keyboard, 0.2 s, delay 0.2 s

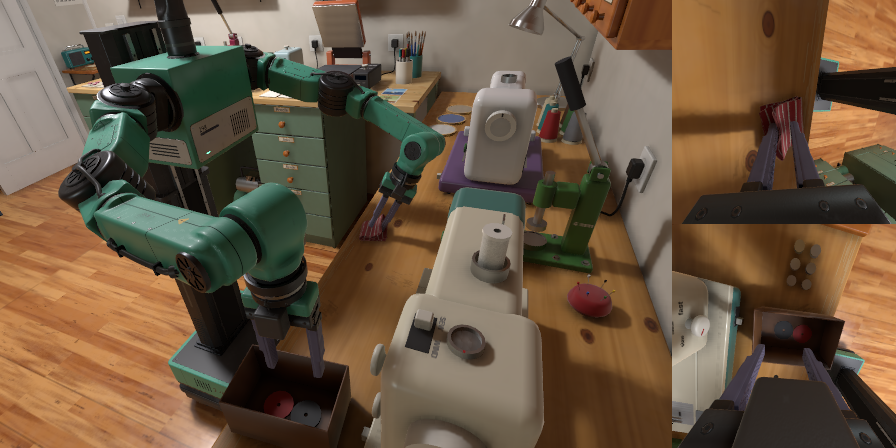R -85 432 314, 0 100 0, -97 0 26, 56. L 71 541 793, -40 91 9, -89 -41 19, 18. Camera 1330, -4 56 83, 100 7 0

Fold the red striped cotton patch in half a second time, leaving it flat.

L> d11 r10 s2 k1 l4 z2
